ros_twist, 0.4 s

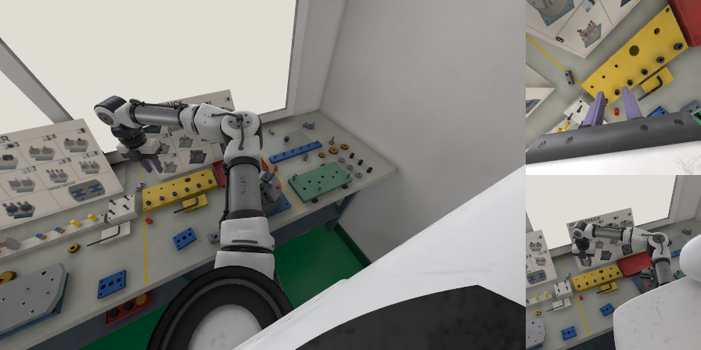R 806 130 992, 0 0 -100, -46 -89 1, 30. Base. Head -26 49. Camera 241 -34 1456, 60 -29 -75, -44 -90 0

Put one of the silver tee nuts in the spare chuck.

twist: {linear: {x: 0.072, y: 0.172, z: -0.026}, angular: {x: 0.00, y: 0.00, z: -0.26}}
gripper: {position: 0.031}
cmd_vel: {linear: {x: 0.000, y: 0.000}, angular: {z: 0.000}}
head: {pan: 0.00, tilt: 0.00}
